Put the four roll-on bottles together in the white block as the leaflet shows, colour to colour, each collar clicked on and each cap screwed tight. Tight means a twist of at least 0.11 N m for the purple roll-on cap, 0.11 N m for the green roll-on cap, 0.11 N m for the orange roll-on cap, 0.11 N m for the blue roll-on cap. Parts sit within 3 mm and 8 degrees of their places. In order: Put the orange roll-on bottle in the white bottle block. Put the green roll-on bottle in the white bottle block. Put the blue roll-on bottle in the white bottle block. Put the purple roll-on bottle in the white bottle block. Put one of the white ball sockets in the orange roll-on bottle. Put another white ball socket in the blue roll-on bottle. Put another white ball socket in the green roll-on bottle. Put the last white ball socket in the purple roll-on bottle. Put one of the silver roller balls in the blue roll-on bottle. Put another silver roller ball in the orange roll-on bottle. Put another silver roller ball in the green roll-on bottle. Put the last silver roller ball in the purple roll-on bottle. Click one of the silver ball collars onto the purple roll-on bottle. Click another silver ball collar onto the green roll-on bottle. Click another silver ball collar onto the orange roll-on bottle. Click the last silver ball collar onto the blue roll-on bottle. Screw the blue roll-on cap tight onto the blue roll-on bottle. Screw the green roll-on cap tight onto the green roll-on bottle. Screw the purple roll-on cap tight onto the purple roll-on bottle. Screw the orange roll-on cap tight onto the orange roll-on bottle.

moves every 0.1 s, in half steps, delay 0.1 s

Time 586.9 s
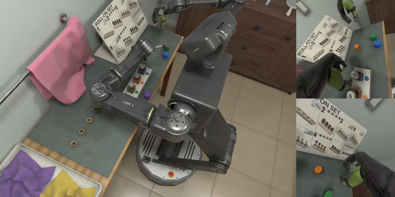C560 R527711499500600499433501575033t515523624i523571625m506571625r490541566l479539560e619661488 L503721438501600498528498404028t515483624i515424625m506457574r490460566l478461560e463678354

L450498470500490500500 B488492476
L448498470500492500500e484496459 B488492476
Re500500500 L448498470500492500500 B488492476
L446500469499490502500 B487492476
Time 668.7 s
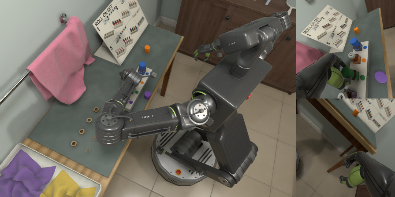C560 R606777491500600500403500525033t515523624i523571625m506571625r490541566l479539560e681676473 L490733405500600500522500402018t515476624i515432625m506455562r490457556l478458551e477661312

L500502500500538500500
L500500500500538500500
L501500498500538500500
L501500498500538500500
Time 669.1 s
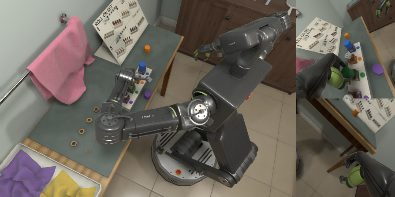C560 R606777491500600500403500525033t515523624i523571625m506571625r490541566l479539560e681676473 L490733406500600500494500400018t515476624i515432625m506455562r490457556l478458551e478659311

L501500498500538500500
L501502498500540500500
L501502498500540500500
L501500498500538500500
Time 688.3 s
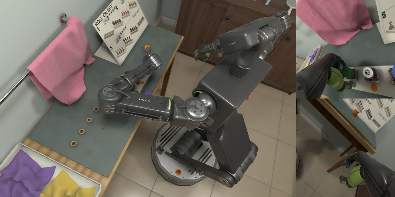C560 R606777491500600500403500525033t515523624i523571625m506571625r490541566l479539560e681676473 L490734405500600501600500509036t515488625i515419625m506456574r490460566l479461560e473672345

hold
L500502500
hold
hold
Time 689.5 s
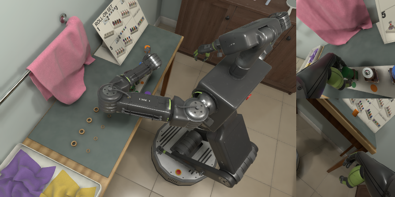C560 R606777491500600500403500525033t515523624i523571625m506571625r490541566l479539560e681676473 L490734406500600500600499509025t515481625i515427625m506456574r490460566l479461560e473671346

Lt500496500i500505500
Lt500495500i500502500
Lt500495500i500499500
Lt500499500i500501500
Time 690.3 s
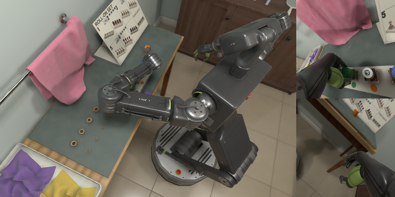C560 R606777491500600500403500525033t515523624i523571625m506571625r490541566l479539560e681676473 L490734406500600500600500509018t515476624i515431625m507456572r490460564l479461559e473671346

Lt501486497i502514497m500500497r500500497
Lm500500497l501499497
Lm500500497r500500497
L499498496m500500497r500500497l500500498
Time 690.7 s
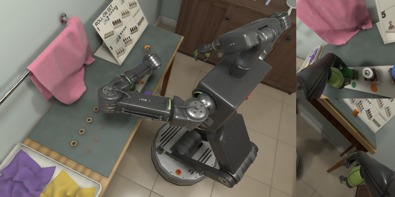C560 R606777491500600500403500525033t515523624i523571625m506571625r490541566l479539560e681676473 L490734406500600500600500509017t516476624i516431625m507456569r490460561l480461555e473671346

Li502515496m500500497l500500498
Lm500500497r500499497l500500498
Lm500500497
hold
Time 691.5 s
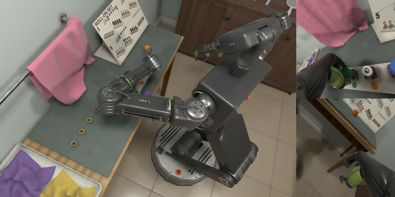C560 R606777491500600500403500525033t515523624i523571625m506571625r490541566l479539560e681676473 L490734406500600500600500498018t516476624i515432625m507455563r490458557l479459552e473671344

L499500496500538500500
L501500498500538500500
L501500498500538500500
L499500496502538501500
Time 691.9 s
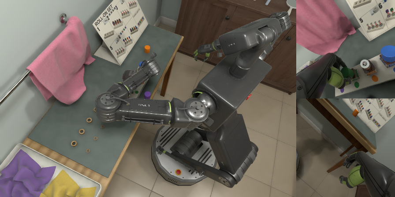C560 R606777491500600500403500525033t515523624i523571625m506571625r490541566l479539560e681676473 L490734406500600499595500469018t517476625i515432625m507455563r490458556l478459551e473670336

L499500496502540501500
L499500496500538500500
L499500498500538500500t499485496r500499500
L501500498501538498500
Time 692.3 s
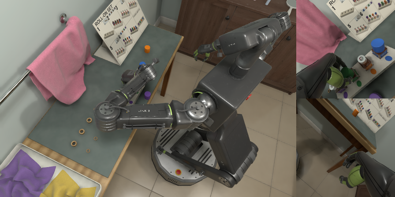C560 R606777491500600500403500525033t515523624i523571625m506571625r490541566l479539560e681676473 L490734406500600499582500443018t517476625i515432625m507455563r490458556l478459551e473670327

L499500498501538498500
L499500498502538501500
L499500498502538501500
L499500498500538500500
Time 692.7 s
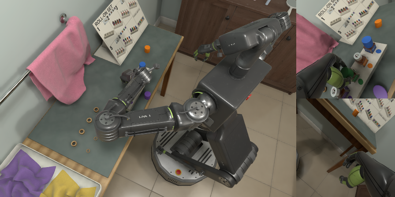C560 R606777491500600500403500525033t515523624i523571625m506571625r490541566l479539560e681676473 L490734406500600500563500422017t516475624i515431625m507455563r490457556l478459551e475671318

L499500498500538500500
L499502498501538498500
L499500498501538498500
L499500498500538500500
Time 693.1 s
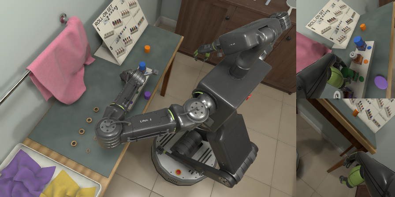C560 R606777491500600500403500525033t515523624i523571625m506571625r490541566l479539560e681676473 L490734405500600499538499407017t516475624i515431625m507455563r490457556l478459551e476671312

L496500499500538500500
L498500499500540500500
L499500498500540500500
L499502498500538500500
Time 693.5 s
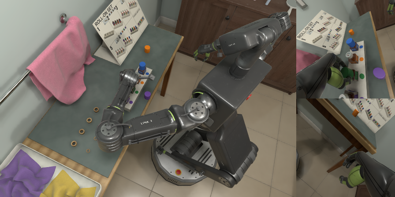C560 R606777491500600500403500525033t515523624i523571625m506571625r490541566l479539560e681676473 L490734405500600499509499400017t516475624i515431625m507455563r490457556l478459551e477670309

L498502499501538498500t498486497
L498500499501538498500
L498500499500538500500
L498502499500540500500
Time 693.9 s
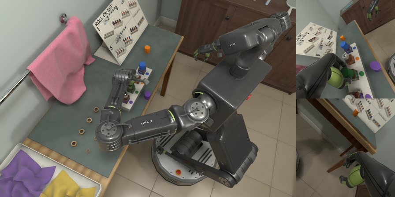C560 R606777491500600500403500525033t515523624i523571625m506571625r490541566l479539560e681676473 L490734405500600500481500402017t515476624i515431625m507455563r490457556l478459551e477670309

L498502499500540500500
L499500498500538500500
L501500498500538500500
L500502500500540500500
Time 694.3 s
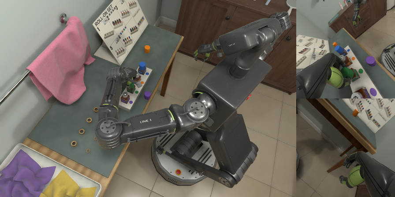C560 R606777491500600500403500525033t515523624i523571625m506571625r490541566l479539560e681676473 L490734405500600500454500411017t515476624i515432625m507455563r490457556l478459551e476671311

L500502500500540500500
L500500500500540500500
L500500500500538500500
L500500500500538500500
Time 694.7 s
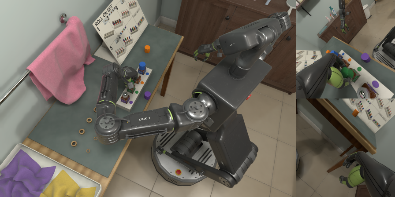C560 R606777491500600500403500525033t515523624i523571625m506571625r490541566l479539560e681676473 L490734405500600500430500428018t515476624i515432625m507455563r490457556l478459551e475673316

L501502498498540499500t501485496
L500500500498540499500
L502500501500538500500
L502500501500538500500
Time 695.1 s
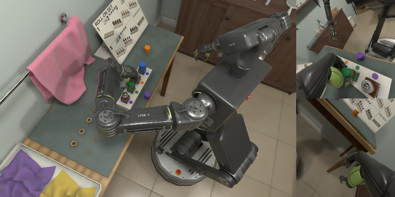C560 R606777491500600500403500525033t515523624i523571625m506571625r490541566l479539560e681676473 L490734405500600500413500451017t515476624i515432625m507455563r490457556l478459551e474675323

L501500498500540500500
L501500498500540500500
L502500501498538501500
L502500499498538501500
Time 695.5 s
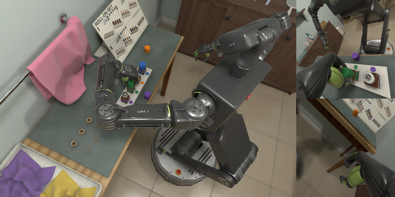C560 R606777491500600500403500525033t515523624i523571625m506571625r490541566l479539560e681676473 L490734405500600501402500478017t516476624i515432625m507455563r490457556l478459551e473676330

L502500499500540500500
L501500498500540500500
L500500500500538500500
L501500498499538502500
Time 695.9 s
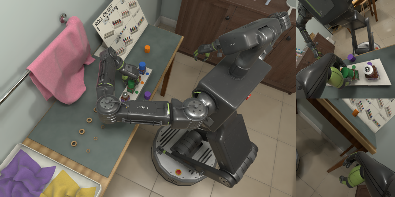C560 R606777491500600500403500525033t515523624i523571625m506571625r490541566l479539560e681676473 L490734405500600500400500507017t516476624i515432625m507455563r490457556l478459551e473677337

L501500498499538502500
L501500498500540500500
L501500498498540499500
L501500498498538501500t497486497
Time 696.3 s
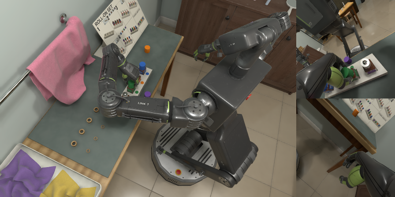C560 R606777491500600500403500525033t515523624i523571625m506571625r490541566l479539560e681676473 L490734406500600501407500536017t517475624i515432625m507455563r490457556l478459551e473678344

L501500498500532500500
L501500498500524500500
L501498496500490500500
Lt495486496i503514497
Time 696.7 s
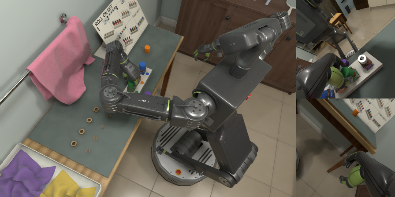C560 R606777491500600500403500525033t515523624i523571625m506571625r490541566l479539560e681676473 L490734406500600500415500553017t518475624i515432625m507455563r490457556l478459551e474678349

hold
L501498498500500500500
hold
L502500499500502500500
L502500499500506500500
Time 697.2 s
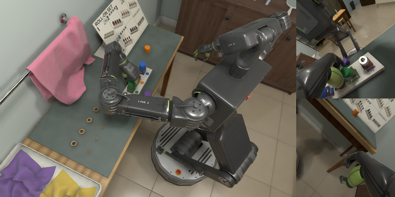C560 R606777491500600500403500525033t515523624i523571625m506571625r490541566l479539560e681676473 L490734405500600500411500546017t516475624i516431625m507455563r490457556l478459551e474678347

L501500498500508500500
L501500498500508500500
L502500499500508500500
L501498498500498500500
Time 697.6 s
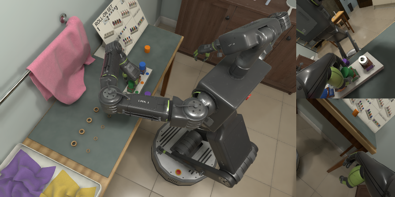C560 R606777491500600500403500525033t515523624i523571625m506571625r490541566l479539560e681676473 L490734405500600500413500549017t517475624i516431625m507455563r490457556l478459551e474678348

hold
Lt495487496i502515496
hold
hold
L501498498500504500500
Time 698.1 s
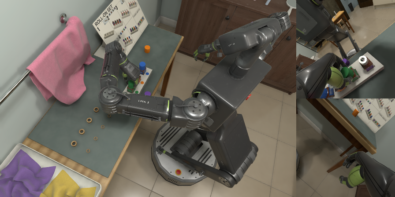C560 R606777491500600500403500525033t515523624i523571625m506571625r490541566l479539560e681676473 L490734405500600499412500548017t517475624i515431625m507455563r490457556l478459551e474678348

L501498498500508500500
L501498498502510501500
L501498498502510501500
L501498498500512500500
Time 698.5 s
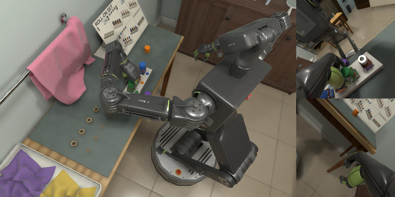C560 R606777491500600500403500525033t515523624i523571625m506571625r490541566l479539560e681676473 L490734405500600500415500552017t517475624i515432625m507455563r490457556l478459551e474678349

L500498500500510500500
L500498500500506500500t494487497
hold
hold
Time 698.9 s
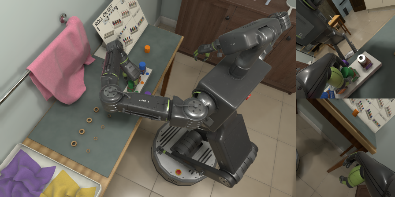C560 R606777491500600500403500525033t515523624i523571625m506571625r490541566l479539560e681676473 L490734405501600500418501557017t517475624i515431625m507455563r490457556l478459551e474678350

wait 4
Lt496493499i501508499
Lt500499500i500501500
Lt500502500i500498500
Lt500504500i501496500
Lt498511500i500490500m500501503r500501502l500501501
Lt497512500i500489500m500501507r500500504l500502505
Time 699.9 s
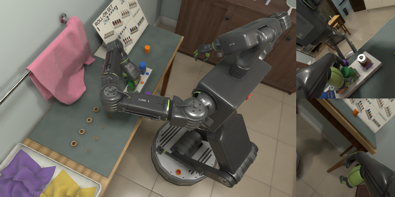C560 R606777491500600500403500525033t515523624i523571625m506571625r490541566l479539560e681676473 L490734406500600500418501557022t518478624i515428626m507455563r490457556l478459551e474678350

Lt498507500i500493500m500502507r500501504
Lm500501507r500502506
Lm500500505r500502505
Lr500501504l501500502
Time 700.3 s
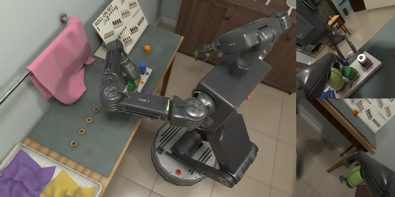C560 R606777491500600500403500525033t515523624i523571625m506571625r490541566l479539560e681676473 L490734406500600500418500557034t516487624i515419626m507457571r490459562l478461556e474678350

Lm500499502
Lr500500502
Lt499500500l500500502
hold
L501494496l500500502
L501484496
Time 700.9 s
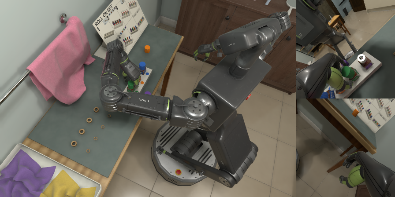C560 R606777491500600500403500525033t515523624i523571625m506571625r490541566l479539560e681676473 L490734406500600500418501557035t515487624i515419626m507456574r490459566l479461559e474678350

L499470498
L499458498
L499458498e498474499
L501466498
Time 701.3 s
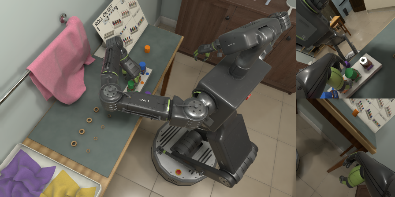C560 R606777491500600500403500525033t515523624i523571625m506571625r490541566l479539560e681676473 L490727406500600500418500557035t515487624i515419626m507456574r490459566l479461559e474676350

L501478498
Le501488502
hold
hold
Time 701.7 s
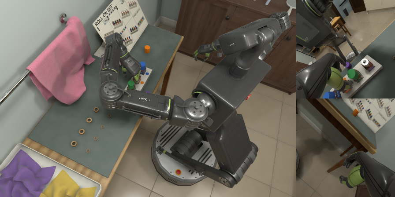C560 R606778491500600500403500525033t515523624i523571625m506571625r490541566l479539560e681676473 L490724406500600500418500557035t515487624i515419626m507456574r490459566l479461559e474672350

hold
hold
L501500496500498500500
L505498495500492500500
L510496494500484500500
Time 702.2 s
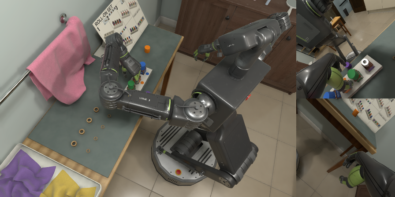C560 R606777491500600500403500525033t515523624i523571625m506571625r490541566l479539560e682676472 L490724406500600500418501557035t515487624i515419626m507456574r490459566l479461559e474672350

L512494495502478501500
L514494493502472501500
L516494494500468500500
L516496494500468500500
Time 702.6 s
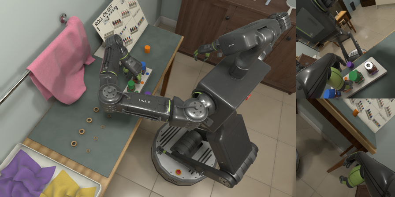C560 R606777491500600500403500525033t515523624i523571625m506571625r490541566l479539560e682676472 L492723405500600500410500543035t515487624i515419626m507456574r490459566l479461559e473672346

L516496494500468500500
L517496492500468500500
L517496492501468498500
L517496492502468499500e499494465
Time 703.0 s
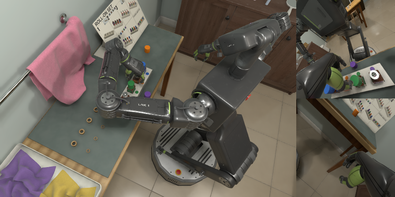C560 R606777491500600500403500525033t515523624i523571625m506571625r490541566l479539560e682676472 L496723404500600499402500520035t515487624i515419626m507456574r490459566l479461559e473673340

L517496492502466501500
L517496492500466500500
L517496492500468500500
L516496494500468500500
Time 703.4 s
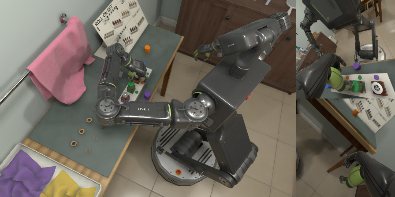C560 R606777491500600500403500525033t515523624i523571625m506571625r490541566l479539560e682676472 L500722403500600500400500495035t515487624i515419626m507456574r490459566l479461559e473672332

L516498494502468501500
L516498494502468499500
L518498494501468498500
L518500494500468500500e504492468
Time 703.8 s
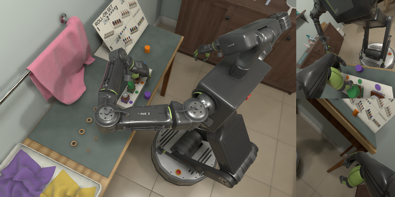C560 R606777491500600500403500525033t515523624i523571625m506571625r490541566l479539560e682676472 L503722402500600500404500471035t515487624i515419626m507456574r490459566l479461559e473672324

L518502494500468500500
L518504494500468500500
L519506492500468500500
L519504492502468501500
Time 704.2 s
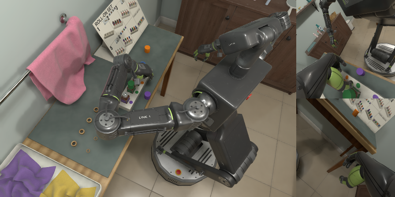C560 R606777491500600500403500525033t515523624i523571625m506571625r490541566l479539560e681676473 L507723401500600499414500448035t515487624i515419626m507456574r490459566l479461559e474671318

L519508492502468501500
L518516494500466500500
L516528494500468500500
L512546495500476500500
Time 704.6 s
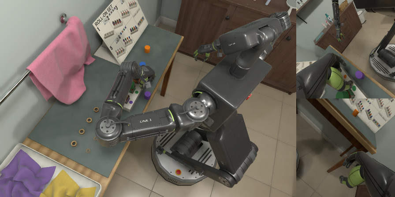C560 R606777491500600500403500525033t515523624i523571625m506571625r490541566l479539560e681676473 L511725400500600500430499429035t515487624i515419626m507456574r490459566l479461559e476671313

L507562496500482500500e501514496
L503564497
L501556498502496501500
L499540498
